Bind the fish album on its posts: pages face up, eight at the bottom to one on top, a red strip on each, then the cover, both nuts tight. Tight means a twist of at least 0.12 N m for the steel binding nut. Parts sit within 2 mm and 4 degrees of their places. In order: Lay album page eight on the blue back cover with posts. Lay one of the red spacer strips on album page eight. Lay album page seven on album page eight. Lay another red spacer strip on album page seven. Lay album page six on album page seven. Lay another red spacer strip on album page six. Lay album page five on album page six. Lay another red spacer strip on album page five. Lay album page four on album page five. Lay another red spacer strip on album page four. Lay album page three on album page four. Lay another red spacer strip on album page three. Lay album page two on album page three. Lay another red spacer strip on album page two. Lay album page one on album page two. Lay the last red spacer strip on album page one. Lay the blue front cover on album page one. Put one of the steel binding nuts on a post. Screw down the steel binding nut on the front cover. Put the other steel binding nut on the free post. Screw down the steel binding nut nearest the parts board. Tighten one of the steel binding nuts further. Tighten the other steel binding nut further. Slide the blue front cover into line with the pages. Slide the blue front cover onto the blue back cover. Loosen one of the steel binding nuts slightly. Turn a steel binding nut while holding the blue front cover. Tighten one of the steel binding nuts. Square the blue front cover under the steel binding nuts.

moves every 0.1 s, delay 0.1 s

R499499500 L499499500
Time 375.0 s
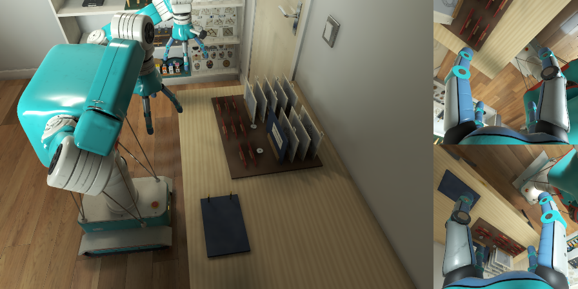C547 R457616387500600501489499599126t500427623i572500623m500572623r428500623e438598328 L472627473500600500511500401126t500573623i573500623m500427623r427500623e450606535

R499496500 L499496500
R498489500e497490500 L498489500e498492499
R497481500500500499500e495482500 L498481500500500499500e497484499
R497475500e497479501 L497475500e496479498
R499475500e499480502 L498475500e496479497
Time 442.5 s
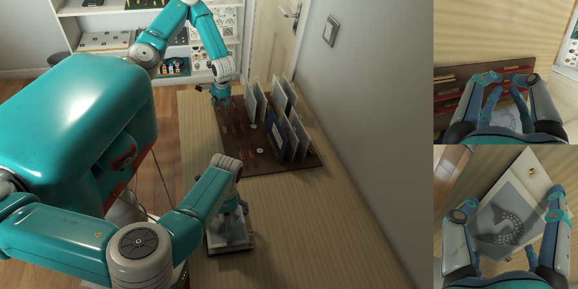C547 R507682347501600499599499515112t500437624i586500617m500562623r415500616e472607288 L502677474494594534418476553020t500516623i517500623m500483623r483500623e472593512

R501501499
R500501498
R500500501
R499499503
R499499501
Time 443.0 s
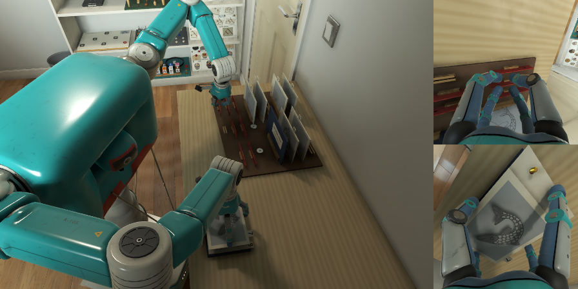C547 R507683347501600499599499515112t500437624i586500617m500562623r415500616e472608289 L502677474494594534418476553020t500516623i517500623m500483623r483500623e472593512

R499498498
R498498500
R498499503
R499499501
R499498497
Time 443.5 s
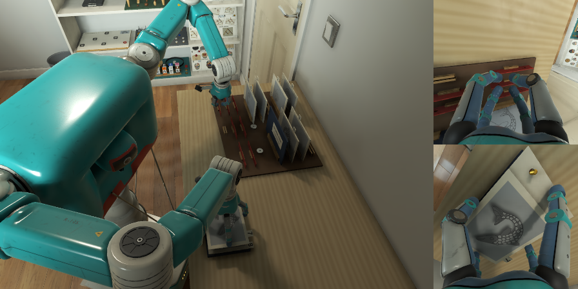C547 R507683347501600499599499515112t500437624i586500617m500562623r415500616e472608289 L502677474494594534418476553020t500516623i517500623m500483623r483500623e472593512

R499499498
R500499501
R500499502
hold
hold
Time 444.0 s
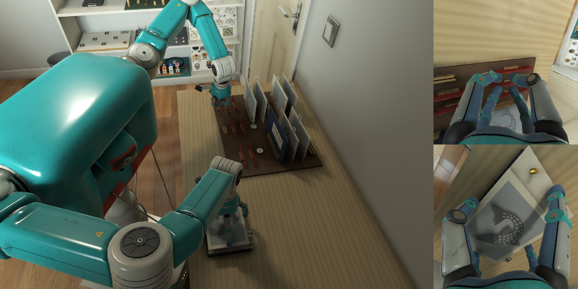C547 R507684347501600499599499515112t500437624i585500617m500562623r415500616e472608289 L502677474494594534418476553020t500516623i517500623m500483623r483500623e472593512

R499503500t500507501m500489502 L500505500
R499509500t500517501m500475501 L501513500500501500500
R500512500t500528500m500460497r503500502 L502520499
R500512501t500524501i499500501m500465499 L501522499t500496500i496500500m500504500r503500500
R499506501t500507501m500489501r501500501 L500517500t500495500i495500500m500505500r504500500
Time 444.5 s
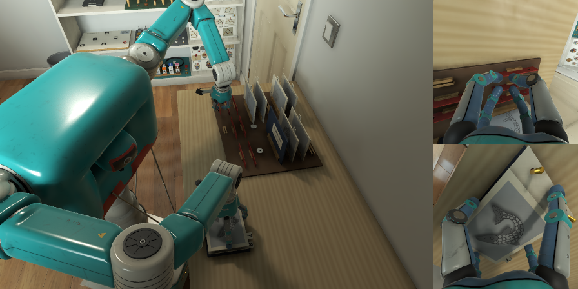C547 R507688347501600499599499515109t500438624i585500617m500561624r415500617e472611289 L503683474494594534419476553020t500516623i517500623m500483623r483500623e476596511

R499499500t500498500i499500500m500501500r499500499 L500510500500500500500t500495500i495500500m500505500r504500500
R499492500t500497500i499500500m500503500 L499503500t500495500i495500500m500505500r505500500
R499485500t500496500m500504500 Lt500495500i495500500m500505500r505500500
R500470499501497499500t500496500i501500499m500504500 Lt500495500i495500500m500505500r505500500
R500458498502493498500t500493500i506500496m500508500r495500497 L499497500i494500500m500506500r505500500
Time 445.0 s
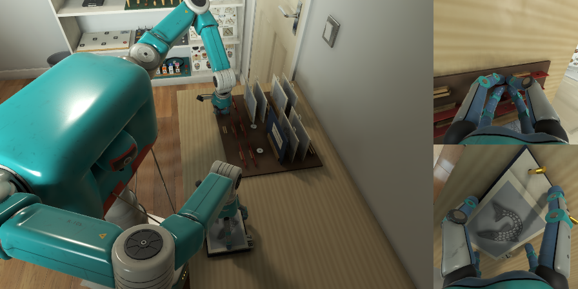C547 R507687347501600499599499515116t500435624i584500617m500564624r415500616e472610289 L503689474494594534419475553007t500509623i511500624m500489624r489500623e478599510

R500459495505485496500i508500494r492500495e492477481 L499491500t500500499i494500499m500501499r500500499
R500465493509475494500t500501500i511500492m500495500r490500493e488484473 L499483500t500490494i486500491m500515491r514500492
R500468491512469493500t500512500m500488500 L498472497t500481487i474500480m500527480r526500481
R500470489513466492500 L498462491t500475481i467500469m500534470r533500472
R501471489513465491500t500510499m500490499 L497452478498496502500t500477483i469500472
